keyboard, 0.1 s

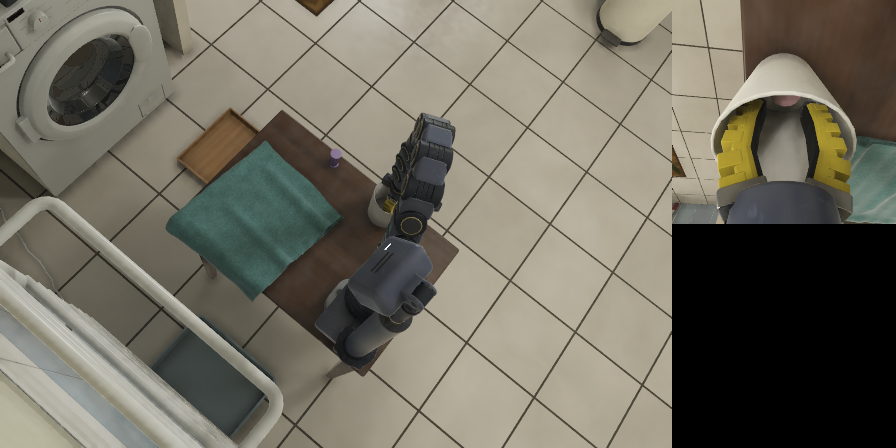R 325 1340 526, 8 100 -5, -63 1 -78, 31. Camera 2083, 12 94 32, 99 -13 0

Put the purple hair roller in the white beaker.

> a1 r22 w1 z4
